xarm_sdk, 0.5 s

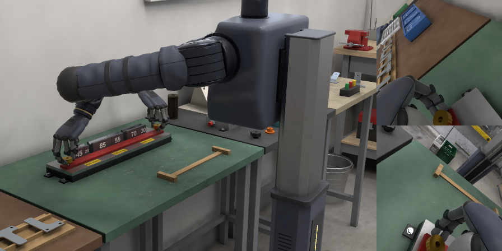R 541 -228 61, 0 0 -100, -99 10 0, 23, tips 15 27 124, 24 65 125, 6 66 124, -10 40 63, -21 39 57. L 565 201 61, -1 0 -100, -8 -100 0, 22, tips 15 -27 124, 24 -64 125, 6 -64 125, -10 -41 63, -21 -40 56. Base. Camera -629 1330 689, 53 -79 -31, -83 -56 1
right.set_servo_cartesian([540.9, -228.2, 61.4, -179.8, 0.1, -95.8])
right.set_gripper_position(204)
right.move_thumb(14.6, 27.4, 124.2)
right.move_index(23.7, 65.4, 124.8)
right.move_middle(6.1, 65.5, 124.2)
right.move_ring(-9.8, 39.8, 62.7)
right.move_little(-21.0, 38.9, 56.5)
left.set_servo_cartesian([564.8, 201.0, 61.0, -179.8, 0.3, -4.8])
left.set_gripper_position(195)
left.move_thumb(15.2, -27.2, 123.9)
left.move_index(23.8, -64.2, 124.8)
left.move_middle(5.8, -64.4, 125.0)
left.move_ring(-9.7, -40.5, 63.2)
left.move_little(-21.2, -39.5, 56.4)
base.move(0.0, 0.0, 0.0)

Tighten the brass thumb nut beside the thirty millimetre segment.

right.set_servo_cartesian([539.9, -226.8, 61.4, -180.2, 0.1, -148.0])
right.set_gripper_position(64)
right.move_thumb(17.0, 46.1, 119.2)
right.move_index(22.2, 56.7, 122.7)
right.move_middle(5.9, 58.6, 122.2)
right.move_ring(-9.7, 40.3, 57.5)
right.move_little(-20.7, 39.7, 52.7)
left.set_servo_cartesian([565.8, 201.2, 61.9, -180.3, 0.0, -56.9])
left.set_gripper_position(67)
left.move_thumb(16.5, -42.1, 120.5)
left.move_index(22.9, -57.7, 123.7)
left.move_middle(5.8, -57.3, 122.7)
left.move_ring(-9.7, -40.5, 58.6)
left.move_little(-20.9, -39.9, 53.3)
base.move(0.1, 0.0, 0.0)
